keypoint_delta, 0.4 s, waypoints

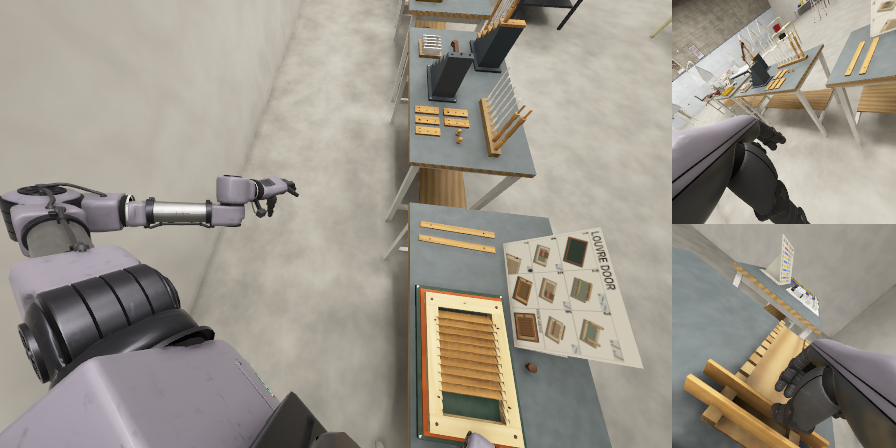R 408 906 -449, -1 100 -7, -13 -7 -99, 15, tips 15 32 124, 22 62 126, 5 62 125, -11 40 66, -27 38 59. L -188 695 384, 0 100 0, -67 0 -74, 96, tips 15 12 123, 26 -105 124, 5 -106 125, -16 -106 122, -40 -102 103. Base. Camera 954, 0 92 40, 100 0 0

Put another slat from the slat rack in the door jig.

R500512500500499496501500505t500501500i501500500r500500500l500500500 L500500500 B500500500
